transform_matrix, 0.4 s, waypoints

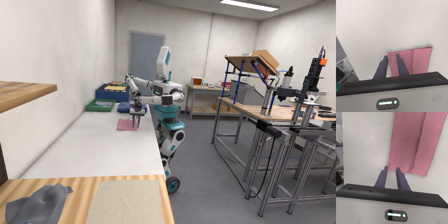R 334 -103 860, 10 7 -99, 94 -33 7, 30. L 413 129 860, 2 -12 -99, 94 -32 6, 30. Base. Camera 945 1485 1455, -51 -81 -29, -85 51 9
right matrix: 0.320 0.942 0.097 0.334 0.942 -0.328 0.073 -0.103 0.101 0.068 -0.993 0.860; gripper: 0.030
left matrix: 0.328 0.944 0.020 0.413 0.938 -0.324 -0.124 0.129 -0.111 0.060 -0.992 0.860; gripper: 0.030
base: 0.000 0.000 0.000

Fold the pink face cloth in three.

right matrix: 0.320 0.942 0.099 0.331 0.941 -0.328 0.080 -0.101 0.108 0.068 -0.992 0.838
left matrix: 0.336 0.942 0.017 0.409 0.935 -0.331 -0.124 0.128 -0.111 0.058 -0.992 0.837
